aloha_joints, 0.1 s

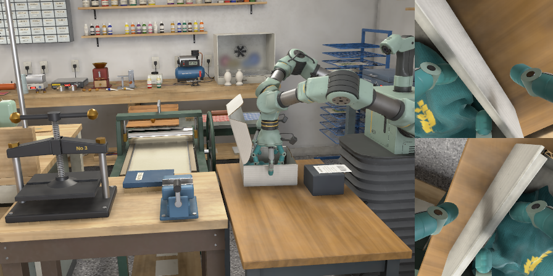R joints 122 22 -126 94 -83 79 129, 516 -123 69, 0 0 -100, 8 100 0, 57, tips 0 -36 146, 32 18 147, -32 18 147. L joints 119 16 -126 83 -81 83 113, 552 99 68, 0 1 -100, 9 100 1, 58, tips 0 37 146, 32 -19 146, -32 -19 147. Torso joints 262. Base. Camera 872 1628 622, -6 -96 -27, -100 7 -3
[2.073, 0.273, -2.199, 1.442, -1.416, 1.446, 1.975, 0.41, 0.000, 0.037, 0.146, 0.032, -0.019, 0.146, -0.032, -0.019, 0.147, 2.128, 0.377, -2.207, 1.648, -1.445, 1.386, 2.259, 0.40, 0.000, -0.036, 0.146, 0.032, 0.018, 0.147, -0.032, 0.018, 0.147, 0.262, 0.000, 0.000, 0.000]

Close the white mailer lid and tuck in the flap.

[2.077, 0.273, -2.198, 1.438, -1.414, 1.453, 1.970, 0.41, 0.000, 0.037, 0.146, 0.032, -0.018, 0.146, -0.032, -0.019, 0.147, 2.132, 0.376, -2.206, 1.644, -1.441, 1.393, 2.253, 0.40, 0.000, -0.037, 0.146, 0.032, 0.019, 0.147, -0.032, 0.019, 0.147, 0.262, 0.000, 0.000, 0.000]
